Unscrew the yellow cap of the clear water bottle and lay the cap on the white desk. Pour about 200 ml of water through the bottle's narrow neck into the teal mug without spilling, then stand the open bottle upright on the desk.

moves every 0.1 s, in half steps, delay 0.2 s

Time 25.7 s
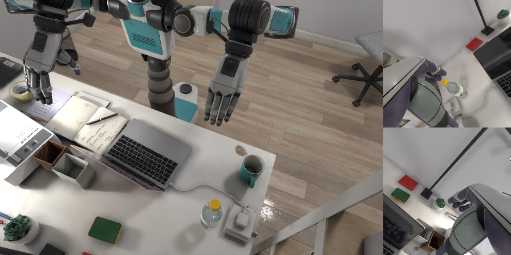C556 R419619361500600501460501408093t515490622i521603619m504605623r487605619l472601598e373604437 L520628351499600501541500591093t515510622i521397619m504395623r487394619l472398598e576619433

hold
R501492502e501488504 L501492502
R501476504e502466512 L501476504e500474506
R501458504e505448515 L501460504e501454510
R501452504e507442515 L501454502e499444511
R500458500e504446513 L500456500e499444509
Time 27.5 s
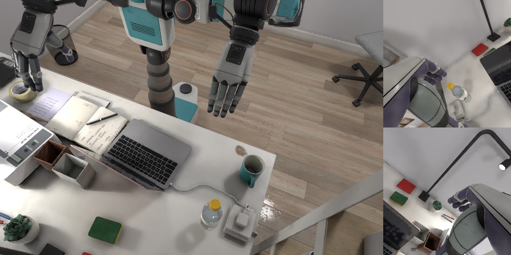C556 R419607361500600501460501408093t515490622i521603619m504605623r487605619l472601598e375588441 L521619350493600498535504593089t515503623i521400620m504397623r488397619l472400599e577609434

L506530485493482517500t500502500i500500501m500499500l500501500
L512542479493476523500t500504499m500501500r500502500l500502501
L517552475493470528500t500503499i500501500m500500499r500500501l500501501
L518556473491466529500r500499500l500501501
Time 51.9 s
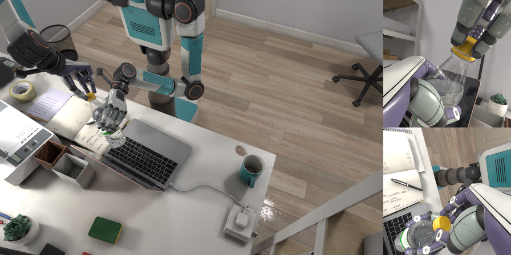C556 R418655386539586468501534594021t518529621i524566623m503565622r492529569l484530559e363594445 L427680371445547431450548572041t515479622i521421623m504425623r487418620l473420607e504712447

R501498502479452518500t493526489l500501499 Lt502459482i500516498r501507499l500504501
R500498500479452518500 Lt502463484i500515498m500507498r500507499
R500498500479452518500t492527488m501490496r500500497
R500498500479452518500t493530486i497484495m501486494e508476510
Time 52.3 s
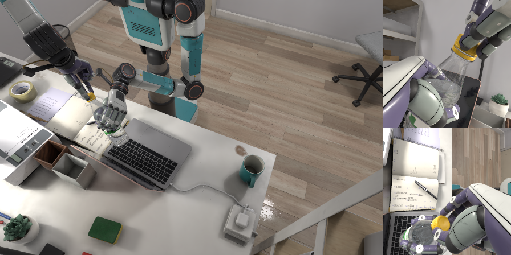C556 R418654386539587468464546581022t521528621i524566623m505564622r492528566l483531557e366590445 L427680371446547431450548572035t515476621i521425623m504427623r488422620l472420607e504712447

R502498499477452518500t493532485i498484495m501484493
R503498501476454517500t496533484i498487496m500479491r500501498 Ll502505501
R503498503478454516500t503527487i499492498
R501498502480456517500t502483508i501510503m500508504r499503513l499501514 Lt502469487i499512499m500504499r501508499l503505501
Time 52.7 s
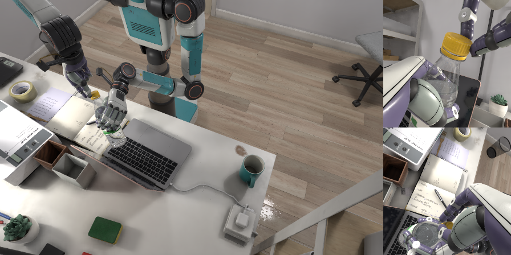C556 R418654386538587468432550553000t514547615i522553619m507557619r492528565l483531557e367586447 L427679371445547431450548572029t515472620i521427622m504429622r487422620l471421607e504711448

R501498502489474510500
R501498502497492503500
Rt500491503i501504501r500501503
hold
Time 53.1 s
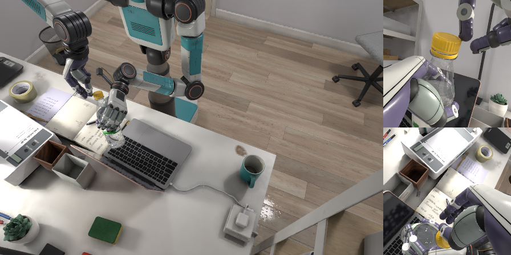C556 R418654386539586468417548528010t515536620i523561622m507562622r491531576l482531568e367583449 L427680371445547431450547572029t515472620i521427623m504430622r488423620l471422607e504711447

hold
R499494503
R495488504t500498500
R491480510t500499500
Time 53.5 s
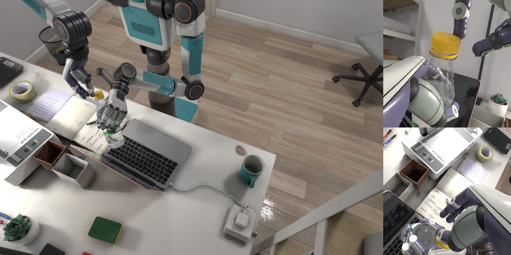C556 R418654386539587468417548528017t515531622i524564623m507564623r491531578l482532570e367583449 L427680371445547431450547572029t516472620i520427623m504430622r488423620l471422607e504711447

R489476512501504497500t500498500i500502500m500502500 Lm500503500l504504500
R495474516506526494500t500495500i500505500m500506500
R505476520511548490500t500492500i500509500m500509500e510484505
R513482519513560487500t500490500i500511500m500511500
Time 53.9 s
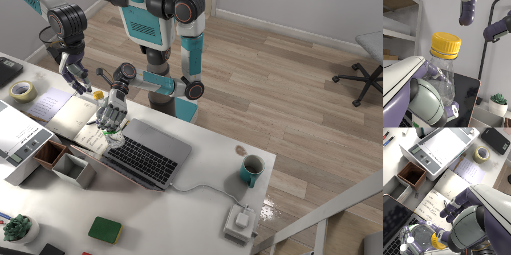C556 R416651388539586468417548529019t515530622i524564623m507564623r491531578l482532570e365582451 L427680371445547431450547572029t516472620i520427623m504430622r488423620l471422607e504711447

R515486518514566485500t500490500i500511500m500510500 Ll503502500
R517490518516570484500
R518496515518570483500e509498495
R522500514516568484500t500498500
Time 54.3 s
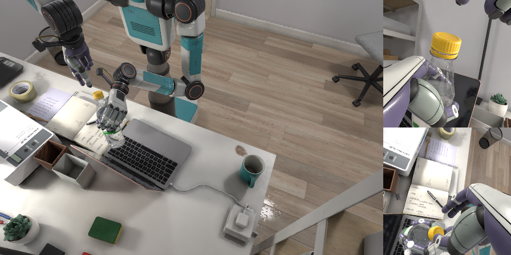C556 R418646392530586459449551569043t515519622i524577623m507577623r491531578l482532570e367580452 L427680371445547431450547572029t515472620i520427623m504430622r488423620l473422607e504711447

R521502512514566485500
R516502509513554487500
R512500504509538490500 Lr500507499l501500500
R508498504504518494500
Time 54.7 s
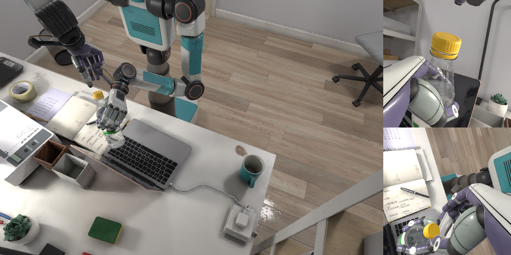C556 R423646394518588457497545589048t515516622i524579623m507579623r491531578l482532570e368580451 L427680371445547431450547572029t515472620i520427623m504430622r488423620l473421607e504711447

hold
R501498502500500500500
R500500500
R499502498t500502500i500498500m499499500
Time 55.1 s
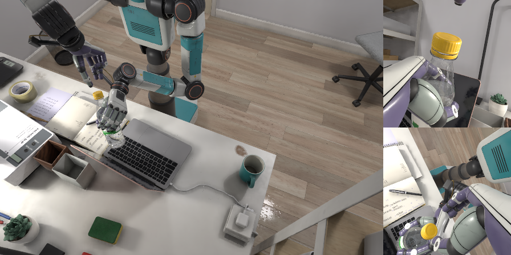C556 R424646394516589457510542590048t515516622i524579623m507579623r491531578l482532570e367580451 L427680371445547431450547572029t515472620i520427623m504430622r487423620l473421607e504711447

R501516489t500505499m499498499
R502530480t501516497i499492500m499492499r500499497l501500498
R504534480t500502500i500498500m500498500r500499500l500500501
R506530485499500498500t500503500i500497500m500498500
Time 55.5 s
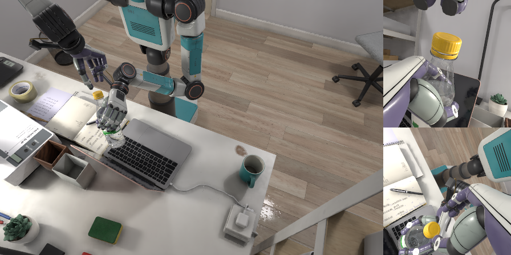C556 R424649393516589458510541591043t515519622i524578623m506577622r491531578l482532570e368581450 L427679371445547431450547572029t515472620i520427623m504430622r487423620l473420607e504711447

R503522490t501515496i499490499m500491498r500500497l501500499
R502514493t500501500i500498500m500499500r500501500l501501501 Lt502469488m499502500l500501500
R501506497t500495501i500502500m500501501
Rt500491502m501504501l500501502 Lt503469488i500511499l499500500
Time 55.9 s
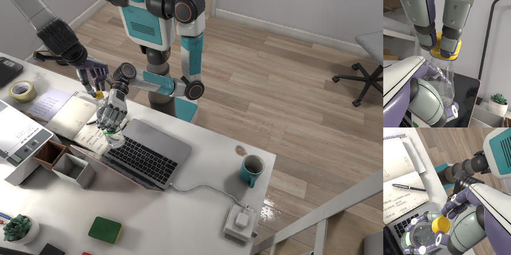C556 R425655389517589457510542590027t515529620i523570623m506571621r491531577l482532569e369585446 L427680371445547431450548572028t514472620i520428623m504430622r487423620l473420607e504711447

R501500502t500493501 Lm500503499l500503501
Rt500498500m500501500
hold
R499500498t500501500
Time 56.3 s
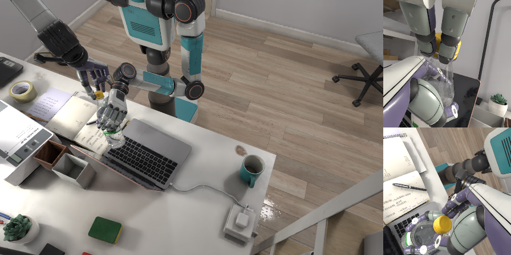C556 R425656389517589457510541590039t515520622i523574623m507574623r491532578l482532570e369586446 L427680371445547431450548572029t514472620i520427623m503430623r487423620l472420607e504711447

R499502496t500502500m500499500
Rt500505500i500496500m500496500 Lt503468487m500502499l500503500
Rt500508500i500493500m500492500
Rt500504500i500490500m500496500
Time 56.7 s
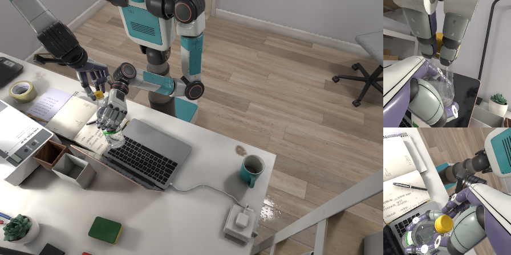C556 R425656388517589457510541590038t515521622i523574623m506574623r491532578l482533570e369586445 L427680371445547431450547572029t515473620i520427623m503430623r487423620l472421607e504711447

Rt500503500i500497500m500496500
Rt500498500i500498500m500501500
Rt502516495i499494498m500492497r500499498l501500499
Rt504532487i498485496m499484494r500499496l501499496
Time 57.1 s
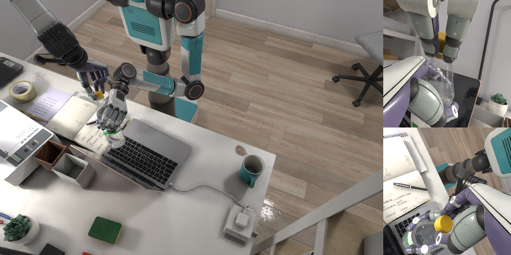C556 R425656388517589457510541590028t515526622i524568623m506569623r491532578l482533570e369586445 L427680371445547431450547573029t515472620i520427623m503430622r487424620l471421607e504711447

Rt506542478i497478493m499477490
Ri497478493m499477490r500499496l502499496 Li500512498m500501500l501502501
Ri497477492m500476489r500499496l502500496
Rt504538478r500499496l502500496
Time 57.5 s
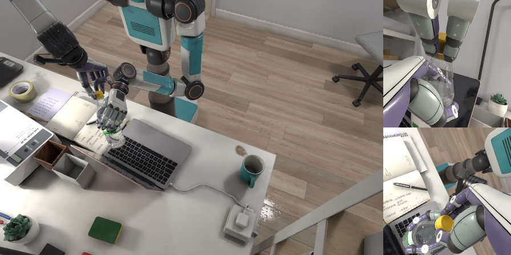C556 R425656388517589457510542590023t516530621i523566622m506568622r491531576l482532567e369586445 L427679371445547431450547573029t515472620i520427623m503430622r487424620l472421607e504711447

Rt504539478i498478493r500499496l501499496 Ll501504501
R500498500499496503500t503538479i498480493m495478490r500499496l500499496
R500498500497478510500t503537481i497483495m494480492r500499496l500499496e520488497 Lt503472489m501507497r500503500
R500498500492460520500t502532484i497486496m495482493r500499496
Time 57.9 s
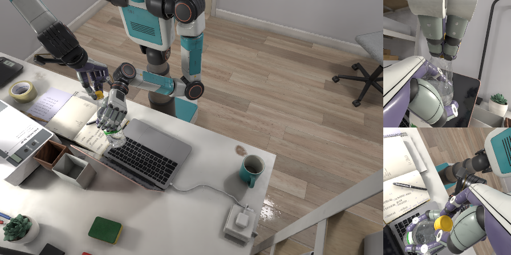C556 R425656388517589457510542590023t516528622i524564622m511567622r492530571l484531562e369586445 L427680371445547431450548572025t515470619i521430622m503431622r487425619l471421607e504711447

R501498502489454525500t502528487i497488497m499485494r500499496l500500498
R501498502491452524500t500525489i499488497m500487495r500500496l500501498 Lt502471489m500504499r501502500
R498500501491452522500t497527488i498487496m500487495r500500496
R499500503491452522500i498485496 Lm500503499r501500500l502504500
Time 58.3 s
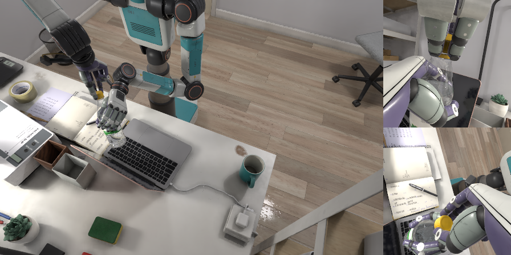C556 R425656388516589457482545588022t520529621i524566623m505566622r492529568l483530558e375583444 L427680371446547431450548572024t516470620i521430622m504433621r487425620l471421607e504712447

R501498502489450525500t494529487i498484495m501487495r500500497
R501498502489450525500t494532484i498484495m501484493
R503498501491452522500t494535481i498482494m501482492 Lt501472489r500503499l503502500
R501498502491452522500t492535482i498483495
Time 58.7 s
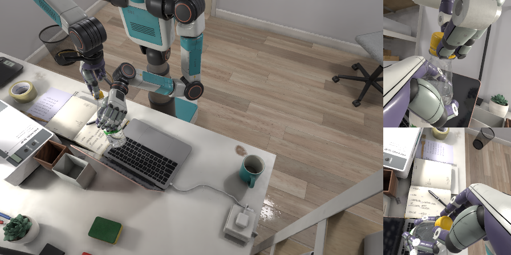C556 R425656388517589458440543567020t523530621i523564622m505565622r492529564l483531556e379580444 L427679371446547430449548572023t516470620i521430622m504433621r488424620l471422607e504712447

R503498503489450523500t492532483i499488496e518476511
R506498504491454522500t492530484i499492497m499480491 Lt502473489r500506499
R504498507496472512500t491520490i500501500m499486494r500500498
R503500508t490509496i501509503m500489496
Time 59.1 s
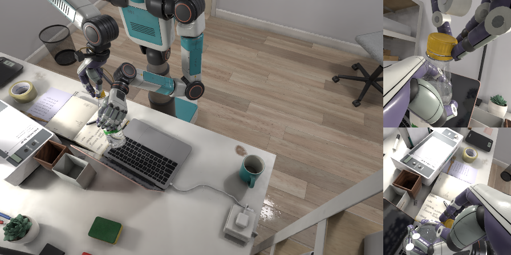C556 R424656388517589457413534537008t520537619i522553619m506566622r492529564l483531556e383576445 L427679371445546430450548572023t514469619i521431622m504432621r488424619l472420607e504712448

R503500508500500500500t490504498i501506502m501491496
Rt491501499i501505501m501492497
Rt494501499i500501500m500495498r500500499
R502500506t498502499i500499500m500499500
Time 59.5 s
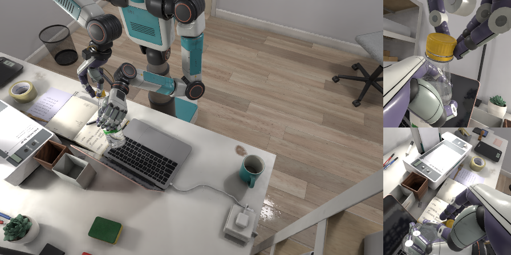C556 R425656388516589458409531529011t518537620i523559621m506566622r492529564l483531556e384575446 L427679371444545430450549571022t514469619i521432622m504432621r488424619l472420606e505712448

Rt500502499m499501500r500500501 Lt504473489i500507499r499507499l502504501
Rt500502499i500499500m499501500r499500500
Rt498501499i500501500m500501500r500500499 Lr500506499l502500500
Rt497500499i500502500m500501500r500500499 Lr500505500l502503500
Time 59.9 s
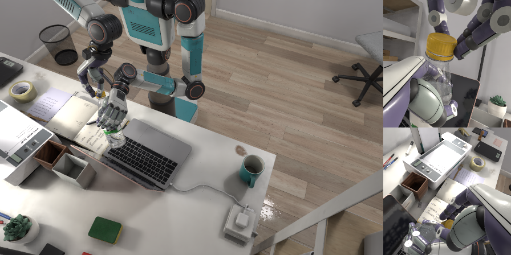C556 R425656388516589458409531529013t521535620i523558621m506568623r492528564l483531556e384575446 L427679371444546430450549572022t515469619i521432622m504432621r488424619l472420607e505712448

Rt496498499i500504500m500503500
Rt494491500i500510501m500507500r500500503l500499504
Rt492483502i501516502m500510500r500499505l499500505 Lr500502500l501500500
Rt491479502i501517502m500510500r499501509l500500509 Lr500501500l501504501
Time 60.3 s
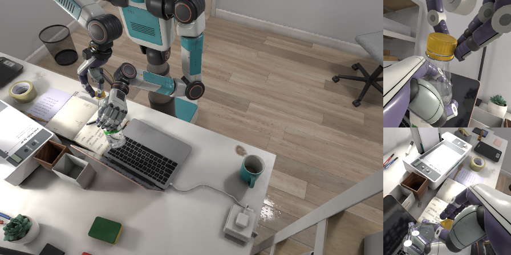C556 R425656388516589458409531529017t522533619i523561621m506570623r492528564l483531556e384575446 L427679371445546431450548572022t515469619i521432622m504432621r488424620l473420606e505712448

Rt492482501m500505500r499501506l500500505
Rt499495501i500505500m500501500l500501508 Ll501501500
Rt502502500m500498500r500501503 Lm500503499r500502499l501503500
Rt503506500i500499500r500501503l500501506
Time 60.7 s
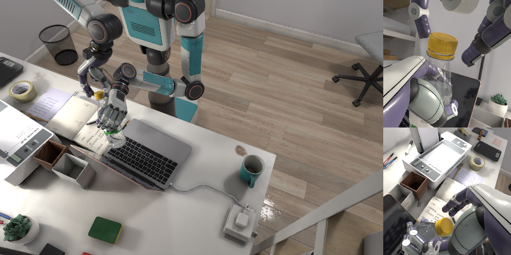C556 R425656388517589458410531530052t512512621i524578623m506580623r492529573l482531564e384575446 L427680371445547431450548572022t516469619i521431622m504432621r488424620l473420607e504712447

Rt502504500r500501503l500501502
Rr500501502l500501502 Lt503474490r500506499l501504501
R501498502r500501501l500501502
R498488507
